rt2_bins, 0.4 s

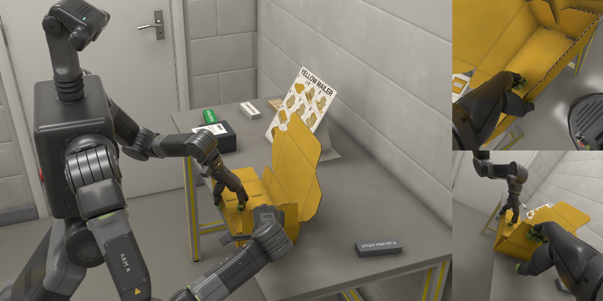R 395 -202 922, 14 42 -90, 27 86 44, 68, tips 15 5 124, 21 89 125, 4 88 125, -12 89 122, -27 90 109. L 372 58 828, -22 6 -97, -93 29 23, 46, tips 18 -36 123, 19 -99 125, 2 -96 125, -12 -98 121, -27 -95 107. Base. Camera 20 -1186 1802, 24 82 -51, 95 -30 -3

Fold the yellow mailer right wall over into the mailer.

0 141 137 130 129 127 161 74 128 128 128 128 127 128 128 128 128 128 128 128 128 128 128 128 128 128 128 128 128 138 128 128 128 128 128 128 128 128 128 128 128 128 128 128 128 128 128 128
